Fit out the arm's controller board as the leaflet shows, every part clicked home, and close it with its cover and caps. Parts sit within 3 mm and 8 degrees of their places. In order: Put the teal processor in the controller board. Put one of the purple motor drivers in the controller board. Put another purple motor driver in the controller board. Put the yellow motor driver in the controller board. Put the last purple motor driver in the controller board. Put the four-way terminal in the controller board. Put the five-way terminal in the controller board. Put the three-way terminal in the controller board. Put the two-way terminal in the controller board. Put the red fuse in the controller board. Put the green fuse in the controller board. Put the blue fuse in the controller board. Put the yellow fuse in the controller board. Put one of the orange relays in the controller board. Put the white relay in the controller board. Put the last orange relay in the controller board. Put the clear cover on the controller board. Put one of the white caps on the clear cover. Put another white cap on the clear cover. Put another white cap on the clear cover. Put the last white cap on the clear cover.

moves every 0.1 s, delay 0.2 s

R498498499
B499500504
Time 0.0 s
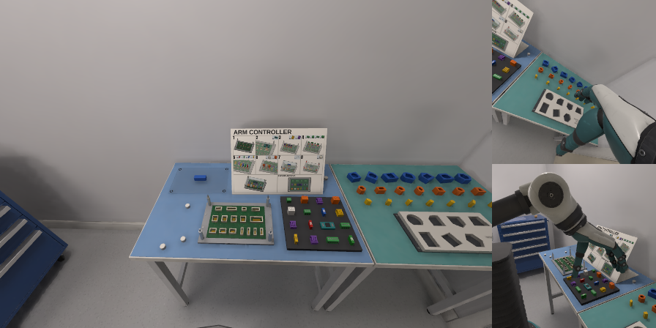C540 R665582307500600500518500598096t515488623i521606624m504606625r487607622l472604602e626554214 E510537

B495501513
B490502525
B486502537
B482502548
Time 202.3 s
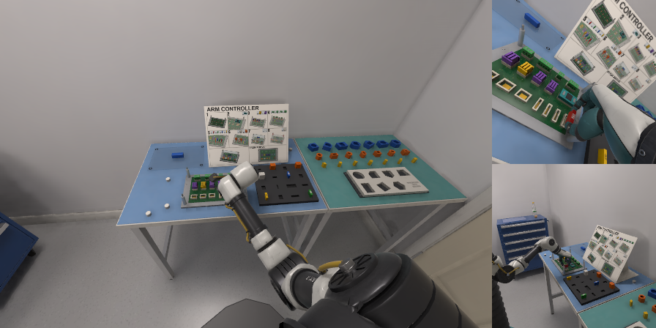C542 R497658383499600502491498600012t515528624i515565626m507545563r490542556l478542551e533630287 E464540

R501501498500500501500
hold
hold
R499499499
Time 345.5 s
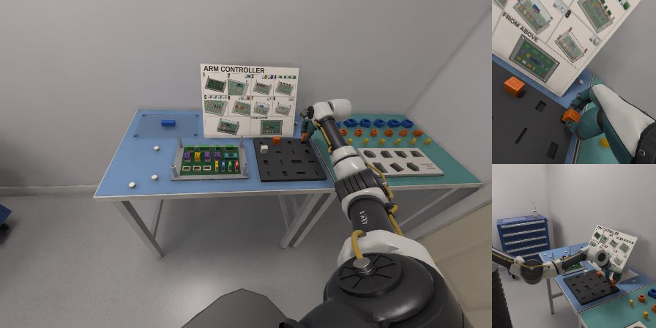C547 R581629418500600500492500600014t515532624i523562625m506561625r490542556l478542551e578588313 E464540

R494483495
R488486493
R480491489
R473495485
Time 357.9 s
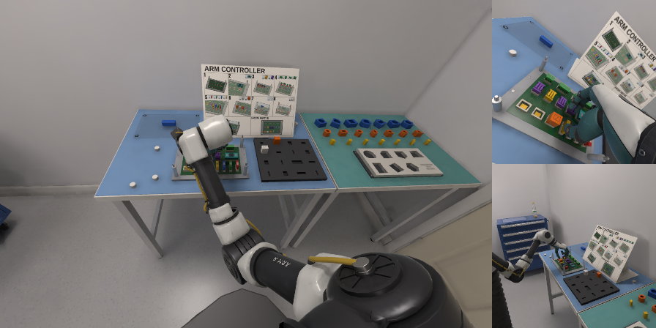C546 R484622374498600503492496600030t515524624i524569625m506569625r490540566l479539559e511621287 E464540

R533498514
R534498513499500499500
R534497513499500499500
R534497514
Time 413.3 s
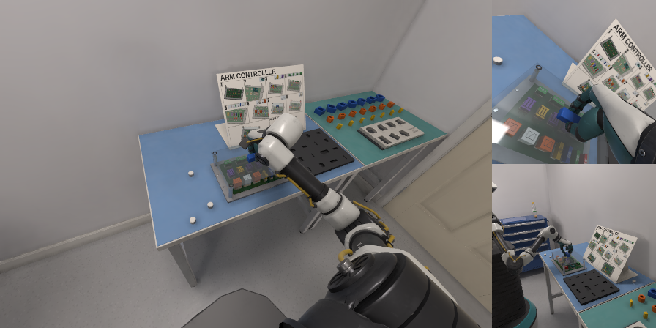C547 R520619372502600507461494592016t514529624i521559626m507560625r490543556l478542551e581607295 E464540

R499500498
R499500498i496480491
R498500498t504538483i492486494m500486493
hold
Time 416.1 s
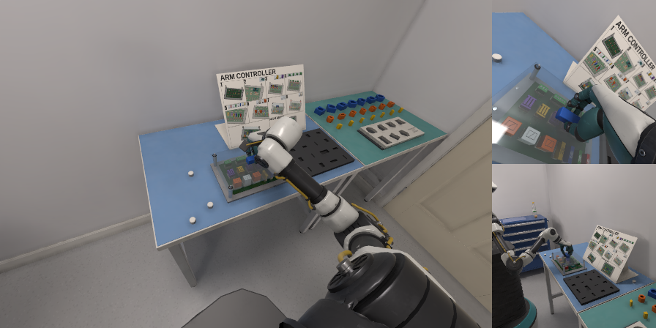C547 R520622372502600507462494592016t516528624i528558626m505559625r490543556l478542551e580608294 E464540

Rt500494499i501510500m500508500r500499501l500499501
Rt500492499i499513499m500510500r500499502l501498504
Rt500496500i498509500r500500505l500499503
Rt499500500i497504500r500499504l501498505
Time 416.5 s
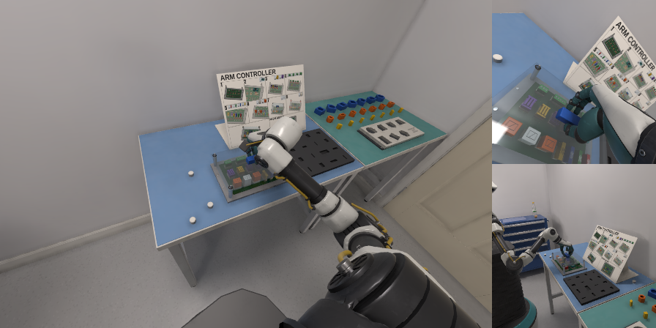C546 R520621373502600507461494592028t516523624i528566626m506566625r490542556l478542551e580608295 E464540

Ri498500500r500499507l500500503
Rt500502500l500500503
Ri499499500m501500500r500499504l500500502
Rr500500502
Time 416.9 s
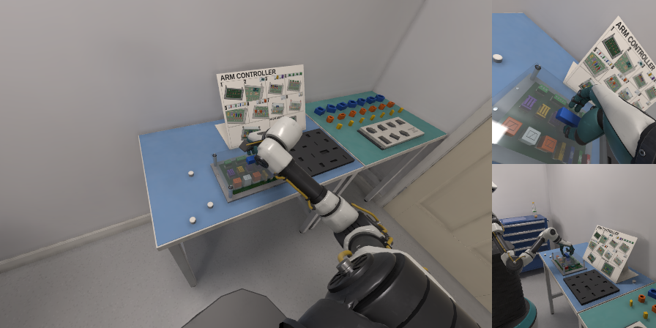C546 R520621373502600507461494592036t515521624i525572625m506572625r490541563l478540557e580608295 E464540

Rt500501500
Rl501500501
R499496499
R499494499l500499501
R499492499l500499501
R499492499
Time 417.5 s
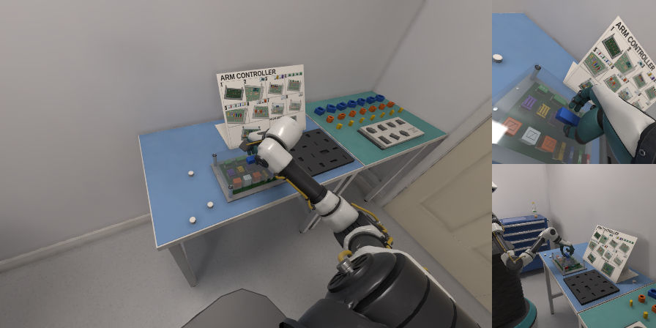C546 R520621373502600507461494592034t515522624i524571625m507572625r490541566l479540559e580608295 E464540

R499492499
R499492499
R499491499
R499490499
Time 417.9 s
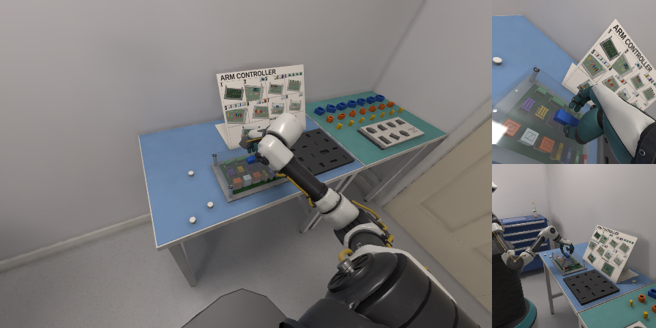C546 R520619373502600507461494592034t515522624i524571625m507572625r490541566l479539560e580607296 E464540

R497488500500498500500
R495486500500495500500
R491489502499491500500
R487493503499488500500
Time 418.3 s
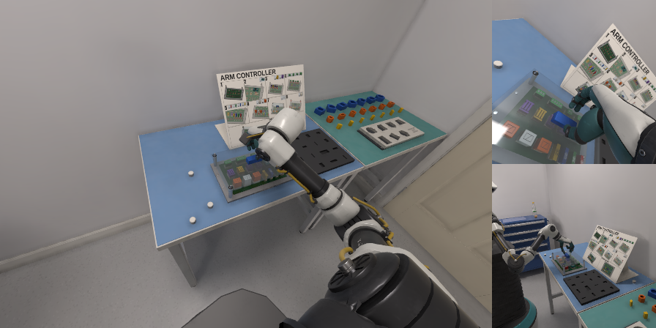C546 R519615373502600507460494591034t515522624i524571625m507572625r490541566l479539560e580605298 E464540

R485496504498487500500
R485496504498486500500
R485496503498486500500
R485495503499486500500
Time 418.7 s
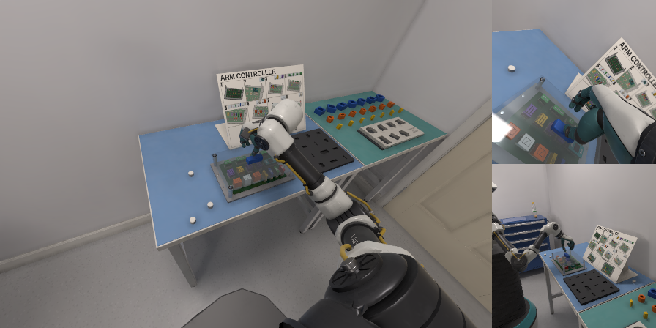C546 R514613375501600505445496583034t515522624i524571625m507572625r490541566l479539560e576605301 E464540

R485496503499486500500
R485496503498486500500
R486497503498487500500
R487497503499488501500
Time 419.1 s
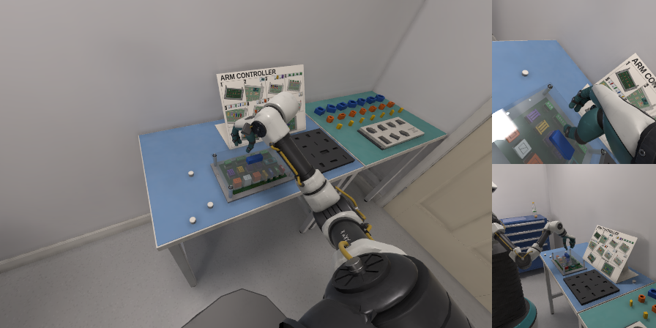C547 R508612376500600503429498571034t515522624i524571625m507572625r490541566l479539560e568606305 E464540

R490497502499491501500
R494497501499494500500
R496497500
hold
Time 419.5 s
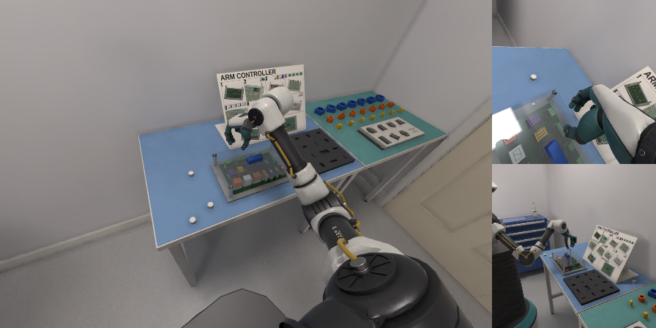C547 R504611378500600500419499559034t515522624i524571625m507572625r490541566l479539560e561606308 E464540

hold
R500498499
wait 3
B497504500
B492513500
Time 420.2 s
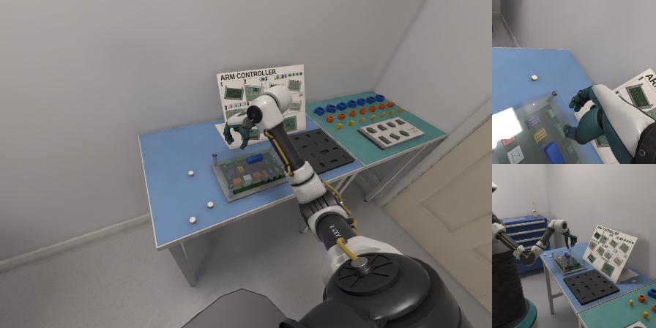C547 R503611378500600500419500558034t515522624i524571625m507572625r490541566l479539560e559606309 E464540

B485523500
B479533501
B474541501
B471546500
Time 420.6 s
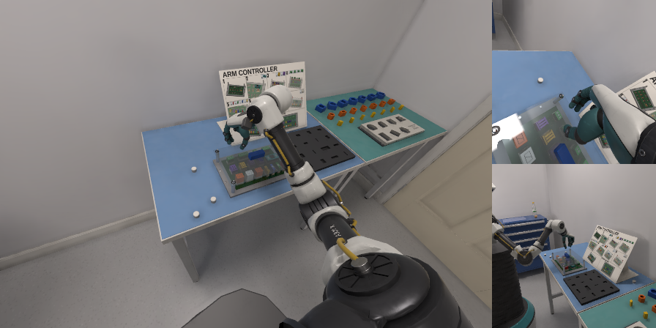C547 R503611377500600500419500558034t515522624i524571625m507572625r490541566l479539560e560606309 E464540

B470548500
B470548501
B471546501
B474541501
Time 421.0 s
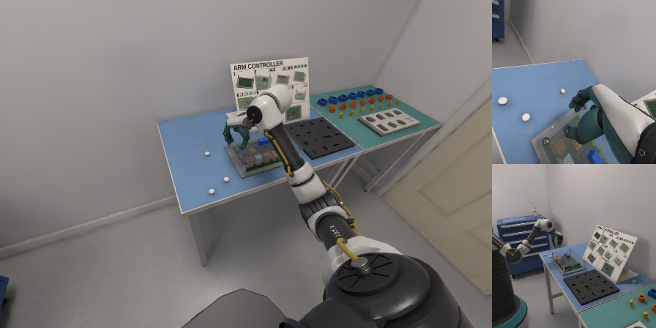C546 R503611378500600500419500558034t515522624i524571625m507572625r490541566l479539560e561607312 E464540

B478533500
B484524500
B491514500
hold
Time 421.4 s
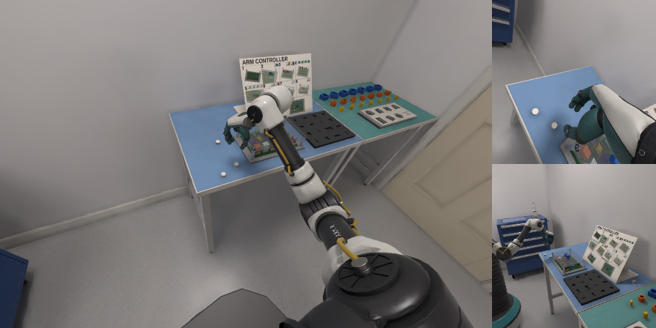C546 R503611379500600500419500558034t515522624i524571625m507572625r490541566l479539560e561606312 E464540

hold
hold
hold
hold
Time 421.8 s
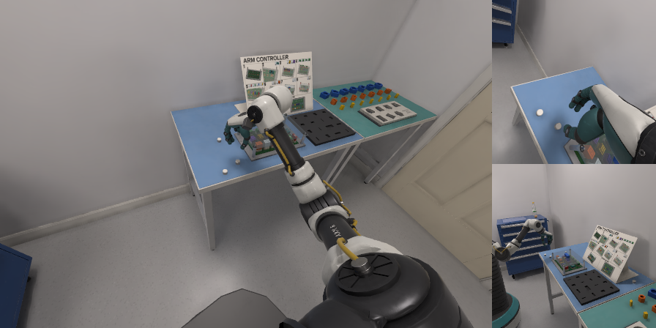C547 R503612378500600500419500558034t515522624i524571625m507572625r490541566l479539560e560606309 E464540

hold
hold
hold
R500501500t500501500i500499500m500499500
